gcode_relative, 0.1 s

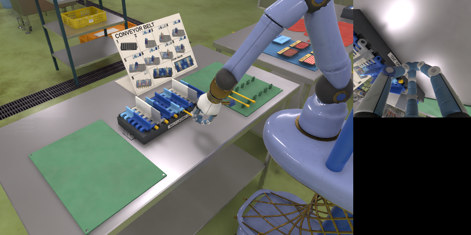R 413 264 46, 42 -1 -91, -45 87 -22, 0, tips 0 -6 146, 5 3 146, -5 3 147. Base. Camera -133 914 725, 56 -54 -62, -69 -72 0

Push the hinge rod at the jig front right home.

G91 G1 X2.1 Y-0.4 Z0.3 A0.0 B0.0 C0.0 S28.5
